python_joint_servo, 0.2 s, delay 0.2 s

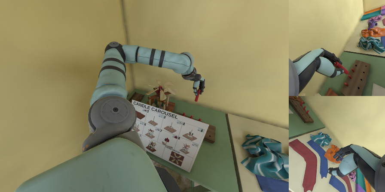R joints 29 83 -13 96 118 -75 -2, 482 -417 334, 9 -3 -100, 80 59 6, 32, tips 13 17 104, 20 61 105, 6 62 105. L joints 76 92 -72 117 95 -52 70, 480 283 337, 0 -31 -95, -100 -2 0, 8, tips 13 -28 105, 20 -49 105, 6 -47 106. Torso joints 341. Base. Head 61 41. Camera 54 73 678, 34 66 -67, 87 -48 -4
right.servo_j([0.504, 1.447, -0.224, 1.669, 2.067, -1.315, -0.033])
right.gripper.move(0.032)
right.move_thumb(0.013, 0.017, 0.104)
right.move_index(0.020, 0.061, 0.105)
right.move_middle(0.006, 0.062, 0.105)
left.servo_j([1.321, 1.611, -1.265, 2.035, 1.665, -0.903, 1.230])
left.gripper.move(0.008)
left.move_thumb(0.013, -0.028, 0.105)
left.move_index(0.020, -0.049, 0.105)
left.move_middle(0.006, -0.047, 0.106)
torso.move(0.341)
base.move(0.000, 0.000, 0.000)
head.move(1.066, 0.718)

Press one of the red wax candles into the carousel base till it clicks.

left.servo_j([1.318, 1.610, -1.262, 2.035, 1.666, -0.904, 1.230])
left.gripper.move(0.000)
left.move_thumb(0.013, -0.031, 0.104)
left.move_index(0.020, -0.047, 0.105)
left.move_middle(0.006, -0.045, 0.105)
